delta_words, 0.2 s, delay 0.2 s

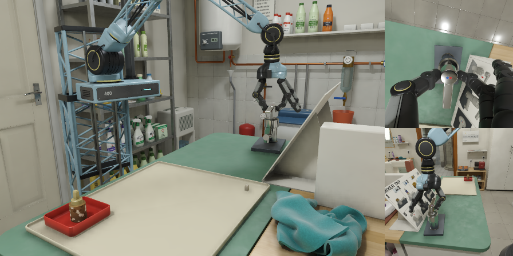R 319 191 1157, 6 100 6, 91 -3 -40, 31, tips 0 -28 175, 30 98 175, 0 26 178, -30 102 174. Camera 1216, -1 23 97, 100 2 0

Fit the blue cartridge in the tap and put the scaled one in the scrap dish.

R down 5 away 1 tipnear 4 tipleft 2 close 15t500525490i500500500m500460481r500506496
